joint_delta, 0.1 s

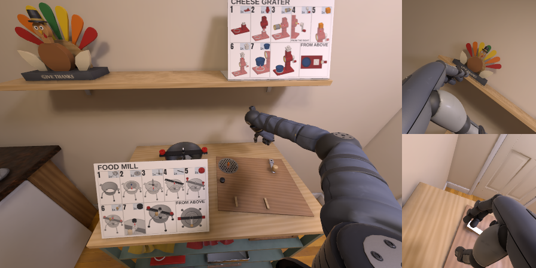R joints 80 61 -88 70 51 -94 134, 560 -595 148, 23 -11 -97, -47 -88 -1, 42, tips 15 18 124, 24 75 125, 7 75 125, -10 40 66, -21 40 59. L joints 17 48 55 140 83 -74 81, 373 329 550, 59 -80 -10, -78 -53 -34, 96, tips 15 12 123, 21 -106 124, 4 -106 125, -13 -107 122, -28 -104 102. Torso joints 793. Base. Camera 131 -34 641, 75 -31 -58, -39 -92 0

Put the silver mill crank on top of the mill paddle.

R463497504402551502423499t500500500i500500500m500500500r500500500l500500500 L500500499500499500500500 B500500500
